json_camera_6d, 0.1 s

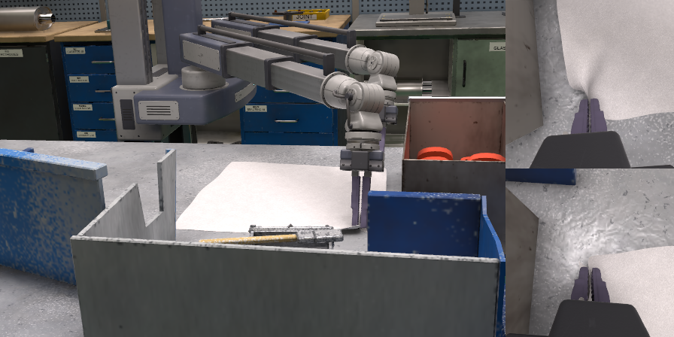R 207 103 1358, -5 100 -3, -96 -4 27, 5. L 296 -12 1677, -8 99 -7, -96 -6 28, 2. Camera 550, -5 -95 -31
{"right": {"position": [0.207, 0.103, 1.358], "rotation": [-0.271, -0.047, -0.962, -0.961, -0.037, 0.273], "gripper": 0.005}, "left": {"position": [0.296, -0.012, 1.677], "rotation": [-0.276, -0.090, -0.957, -0.958, -0.056, 0.282], "gripper": 0.002}}

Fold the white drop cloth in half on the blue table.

{"right": {"position": [0.206, 0.103, 1.359], "rotation": [-0.297, -0.045, -0.954, -0.955, 0.010, 0.297], "gripper": 0.006}, "left": {"position": [0.296, -0.010, 1.676], "rotation": [-0.297, -0.088, -0.951, -0.954, -0.006, 0.298], "gripper": 0.000}}
